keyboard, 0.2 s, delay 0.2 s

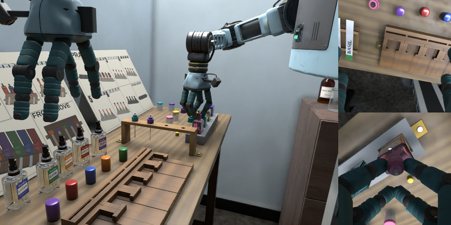R 92 215 775, 0 100 0, -80 0 -60, 14, tips 19 -14 131, 19 16 131, -19 5 131, -19 -6 130. L -146 82 350, 0 100 0, 13 0 99, 112, tips 19 66 131, 19 -66 131, -19 -66 131, -19 66 131. Base. Camera 301, 1 27 96, 100 -4 0

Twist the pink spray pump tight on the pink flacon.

R> d4 r1 w2 e15 x14
